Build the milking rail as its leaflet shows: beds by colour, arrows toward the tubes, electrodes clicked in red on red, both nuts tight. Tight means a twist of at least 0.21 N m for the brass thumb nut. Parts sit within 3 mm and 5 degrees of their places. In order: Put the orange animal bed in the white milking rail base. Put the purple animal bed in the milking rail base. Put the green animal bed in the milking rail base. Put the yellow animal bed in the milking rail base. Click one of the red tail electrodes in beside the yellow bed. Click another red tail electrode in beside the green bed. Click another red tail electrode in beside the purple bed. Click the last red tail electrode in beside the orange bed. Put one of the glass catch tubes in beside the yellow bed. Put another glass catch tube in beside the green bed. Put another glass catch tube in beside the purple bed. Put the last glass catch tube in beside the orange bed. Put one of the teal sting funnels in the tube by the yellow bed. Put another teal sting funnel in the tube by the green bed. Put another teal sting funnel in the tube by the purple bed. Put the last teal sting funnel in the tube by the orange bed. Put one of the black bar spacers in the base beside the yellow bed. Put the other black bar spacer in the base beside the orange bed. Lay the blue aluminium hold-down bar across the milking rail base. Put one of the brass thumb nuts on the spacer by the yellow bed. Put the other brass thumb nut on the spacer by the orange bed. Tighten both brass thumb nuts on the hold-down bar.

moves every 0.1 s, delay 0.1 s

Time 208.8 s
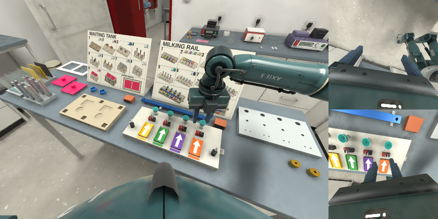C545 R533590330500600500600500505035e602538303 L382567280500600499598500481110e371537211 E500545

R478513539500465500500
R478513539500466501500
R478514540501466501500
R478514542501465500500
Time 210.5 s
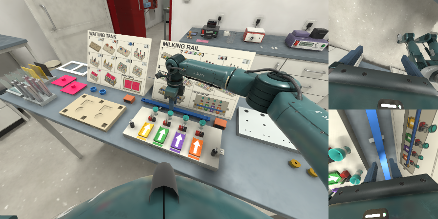C545 R512610368500600501539499592035e566546316 L382567280500600499598500481110e371537211 E500545

R502512499
R500508500
hold
R500500500
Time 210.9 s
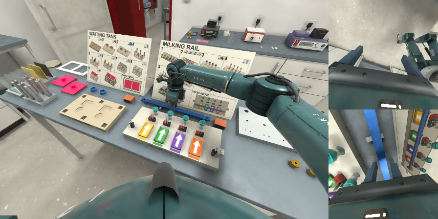C545 R513614368500600501539499592035e566549316 L382567280500600499598500481110e371537211 E500545

R500500499500500500476
hold
R500500500
hold
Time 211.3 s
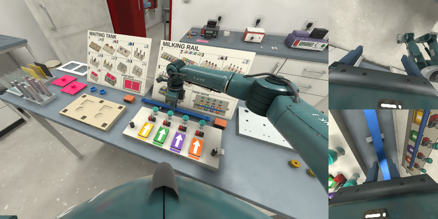C545 R513614368500600501539499592024e566549316 L382567280500600499598500481110e371537211 E500545

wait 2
R500499500
R500495500
R500489500
R500483501
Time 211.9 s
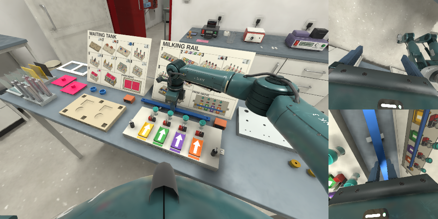C545 R513614368500600501539499592020e566548316 L382567280500600499598500481110e371537211 E500545

R501479501
R502481501
R501486500
R501492500
